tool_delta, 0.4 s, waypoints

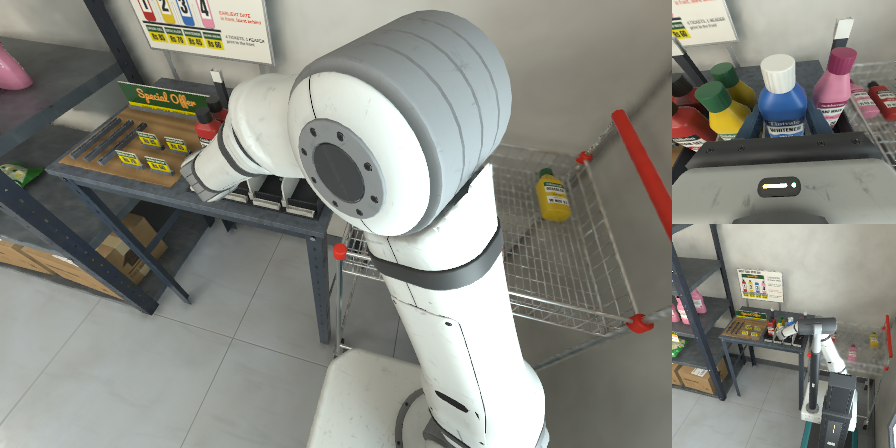R -136 405 545, 25 36 90, 96 0 -27, 58. Base. Camera 1413, 0 79 61, 100 0 0

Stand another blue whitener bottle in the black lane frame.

R475501513500500500490 B500500500
